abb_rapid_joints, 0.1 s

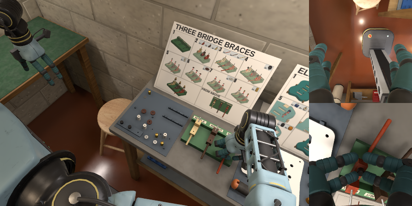R joints 79 74 -95 87 88 -74 -104, 461 -454 889, -1 0 -100, -45 89 1, 5, tips 19 -10 109, 19 11 109, -19 11 109, -19 -11 109. L joints -7 126 13 140 -62 66 -39, 318 249 1047, 0 0 -100, 0 -100 0, 112, tips 19 66 131, 19 -66 131, -19 -66 131, -19 66 131. Torso joints 729. Base. Camera 93 -344 1553, 51 29 -81, 52 -86 2
T_ROB_R: MoveAbsJ [78.8,74.2,-94.9,86.7,88.0,-74.4,-103.8], vmax, fine, tool0;
T_ROB_R: g_MoveTo 4.9;
T_ROB_R: Set_thumb [18.6,-10.5,109.5];
T_ROB_R: Set_index [18.6,10.6,108.9];
T_ROB_R: Set_middle [-18.6,10.7,109.0];
T_ROB_R: Set_ring [-18.6,-10.8,109.2];
T_ROB_L: MoveAbsJ [-6.9,126.4,13.2,140.2,-62.0,65.7,-39.3], vmax, fine, tool0;
T_ROB_L: g_MoveTo 111.7;
T_ROB_L: Set_thumb [18.6,66.1,131.0];
T_ROB_L: Set_index [18.6,-66.1,131.0];
T_ROB_L: Set_middle [-18.6,-66.1,131.0];
T_ROB_L: Set_ring [-18.6,66.1,131.0];
Set_torso [729.1];
Set_base [0.0,0.0,0.0];

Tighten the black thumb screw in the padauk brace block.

T_ROB_R: MoveAbsJ [79.5,73.7,-95.8,85.4,88.2,-74.3,-121.5], vmax, fine, tool0;
T_ROB_R: g_MoveTo 0.0;
T_ROB_R: Set_thumb [18.6,-5.6,109.5];
T_ROB_R: Set_index [18.6,5.7,108.9];
T_ROB_R: Set_middle [-18.6,9.0,109.1];
T_ROB_R: Set_ring [-18.6,-9.1,109.2];
T_ROB_L: MoveAbsJ [-6.9,126.4,13.3,140.2,-61.9,65.8,-39.4], vmax, fine, tool0;
Set_base [0.1,-0.1,0.0];
